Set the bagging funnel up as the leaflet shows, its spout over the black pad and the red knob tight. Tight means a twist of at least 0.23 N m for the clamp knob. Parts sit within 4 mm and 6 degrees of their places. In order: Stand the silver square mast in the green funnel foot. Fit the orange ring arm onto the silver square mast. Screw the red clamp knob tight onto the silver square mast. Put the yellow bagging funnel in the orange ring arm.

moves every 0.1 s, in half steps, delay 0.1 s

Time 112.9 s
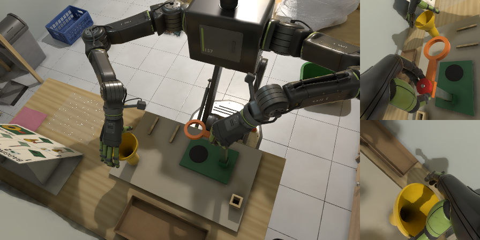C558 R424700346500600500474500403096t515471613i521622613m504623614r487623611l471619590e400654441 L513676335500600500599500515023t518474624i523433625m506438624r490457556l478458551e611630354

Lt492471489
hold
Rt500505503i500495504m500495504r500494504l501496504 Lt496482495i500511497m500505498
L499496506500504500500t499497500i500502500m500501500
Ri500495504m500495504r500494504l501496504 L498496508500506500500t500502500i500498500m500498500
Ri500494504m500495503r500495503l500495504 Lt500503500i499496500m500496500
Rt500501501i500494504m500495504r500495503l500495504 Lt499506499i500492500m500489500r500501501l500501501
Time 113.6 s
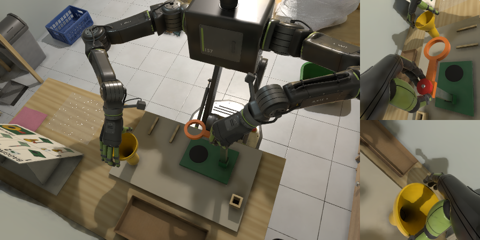C558 R423700346500600500474500403096t515475616i521618617m504618618r488618615l472615594e400654441 L513675335500600500599500515026t518476625i523432626m506438625r490457556l478458551e611630354

Rt500501501i500493504m500495503r500496503l500495504 Lt498512499i500486500m500481500r500503503l500500503
Rt500503502i500493504m500495503r500496503l500495504 Lt497511500i501491500m501483501r500502506l501502505
Rt500505502i500493503m500494503r500496503l500495503 Lt498506500m501491500l500501503
Rt500505502m500495503r500494503l500493505 Lt499501500m501499500r500500503l501502505
Rt500504502i500499500m500495502r500494502 Lr500500502
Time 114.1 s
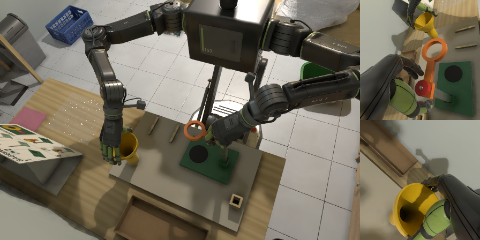C558 R423700346500600500474500403096t515479618i521608623m504611623r488611620l472607600e400654441 L512675336500600500599500514055t516488624i523420626m506418625r490460561l478460555e611630354

Rt500500501i500502499m500495501r500494501l500498502 L502490501r500500502l501501503
Rt500499500m500495501r500495500l500499501 L501470503r500500502l500500502
Rm500494500r500495500l500498501 L506450501498498499500r500500502
Rr500495500l500496502 L521442497498492499500r500500502
Rt500504501m500501500r500499500l500499501 L546450493500486500500r500500502
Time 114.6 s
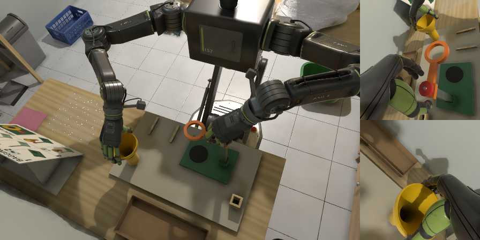C558 R423700346500600500474500403096t515480619i521608623m504603625r488602621l472602604e400654441 L513670335500600500599500514053t515488624i523420626m507419625r490460564l478461559e611629354

Rt500510503i500497501m500501500 L575470487500478500500e555508533
Rt500515505i500494502m500499501 L595486483500470500500e569520542
Rt500514504i500493502m500494501r500499500 L604492481500468500500e571534545
Rt499511503i500493502m500492501r500495501 L605494480500468500500e565542545
L601496480501468498500e559542544
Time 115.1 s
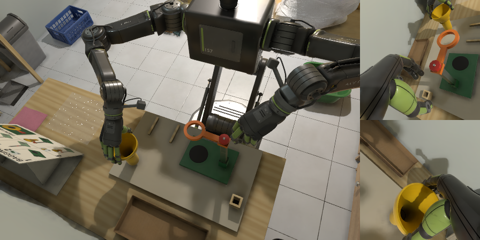C558 R423700346500600500474500403096t515485621i521607623m504604625r488602621l472600605e400655441 L533662331500600500594501535053t515487624i523420626m507419625r490460566l478461560e626632364

L591496482501470498500
Ri499494502 L571496485501476498500
L548496492501484498500
L523496498498492499500
L504496500
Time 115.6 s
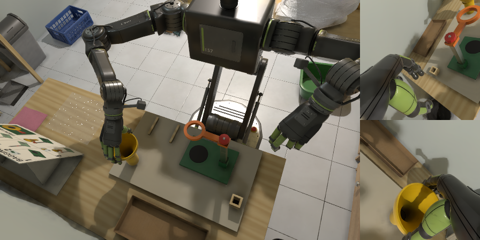C558 R424700346500600500474500403096t516486622i521607623m504604625r487601621l472600605e400654440 L555662327500600501583500556053t515487624i523420626m507419625r490460566l478461560e637642373

Rt498510502
hold
hold
Rt497509502r501495501
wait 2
R501484503
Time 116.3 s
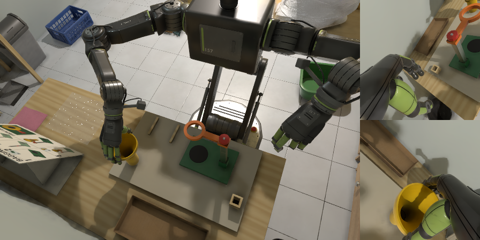C558 R424700346500600500474500403096t515486622i521607623m504604625r487601622l472600605e400654440 L555662326500600500582500557053t515487624i523420626m507419625r490460566l478461560e637643373

R501466503
R501444503
R501432503
R504422502
R505422503t497508502
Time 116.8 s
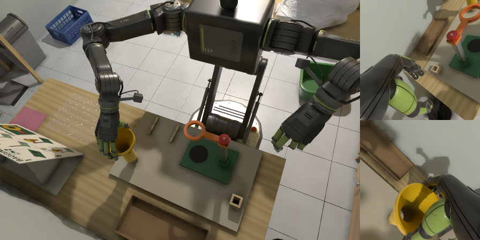C558 R424688346500600500474500403096t515486622i521607623m504604625r487601622l472600605e400651440 L555662326500600500582500557053t515487624i523420626m507419625r490460566l478461560e637643373

R510420503
R516414503
R521406503
R525400503
R531400504
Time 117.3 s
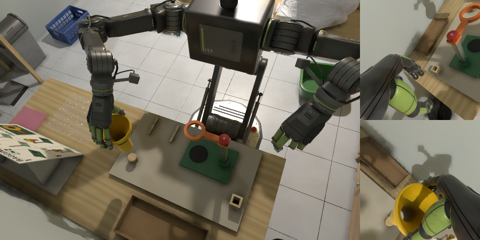C558 R427665346500600500474500403096t514485621i521606623m504604626r487601622l472600605e403641437 L555662326500600500582500557053t515487624i523420626m507419625r490460566l478461560e637643373

R540404504
R556416505
R573430504
R589454505e537456469
R598474505
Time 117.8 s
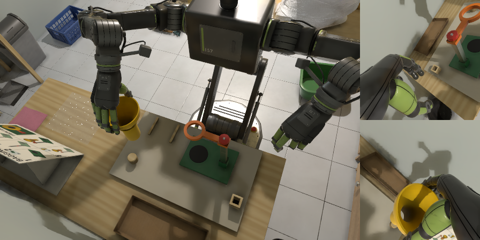C558 R442643346500600499474499403096t514485622i521606623m504604626r487601622l472600605e410629429 L555662326500600500582500557053t515487624i523420626m507419625r490460566l478461560e637643373

R599490506
R602498505t499509502m501492501 L498496504
R600502504
R602504505
R599504506501500498500
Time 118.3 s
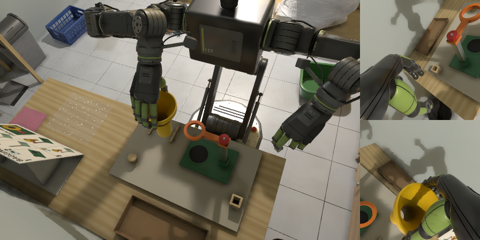C558 R470642347500600499474499403096t516485622i521607623m504605626r487602622l472600605e421621420 L555662326500600500582500557053t515487624i523420626m507419625r490460566l478461560e637643373

R594502507
R575500505
R554500504
R527500504
hold
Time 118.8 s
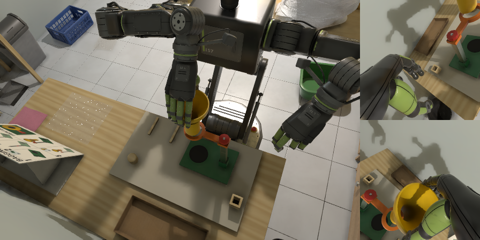C558 R490643347500600500474500403096t516485622i521607623m504605626r487602622l472600605e434616411 L556662326500600500582500557053t515487624i523420626m507419625r490460566l478461560e637643373

hold
hold
hold
Rt496509501i499493502
R498498504
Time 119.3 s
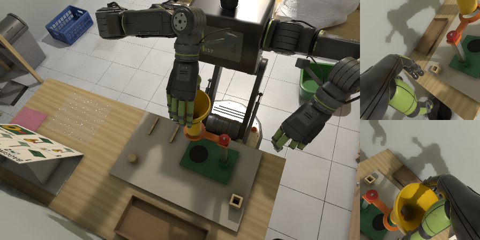C558 R490643347500600500474500403096t516485622i521607623m504605626r487602622l472600605e434616411 L555662326500600500582500557053t515487624i523420626m507419625r490460566l478461560e637643373

R496498505
hold
hold
hold
R497504507499500497500
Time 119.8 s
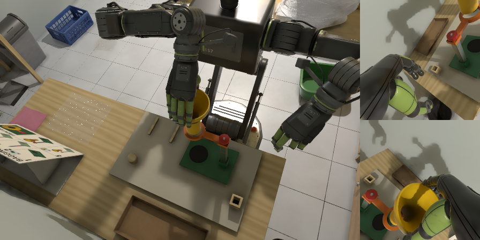C558 R490643347500600500474500403096t515487622i521607623m504605626r487602622l472600605e434616411 L555662326500600500582500557053t515487624i523420626m507419625r490460566l478461560e637643373

R493512510498500495500
R492514507
R496514505499500497500
R498514504
R500514504
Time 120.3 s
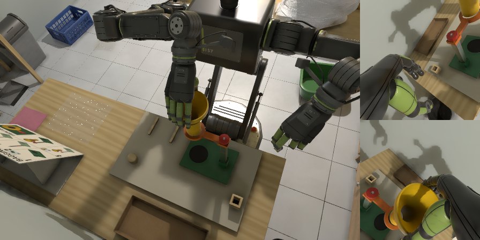C558 R489647348503600499474500403096t514486622i521607623m504605626r487602622l472600605e431619412 L555662326500600500582500557053t515487624i523420626m507419625r490460566l478461560e637643373

hold
hold
R498498504t499508502
hold
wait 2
R500514500
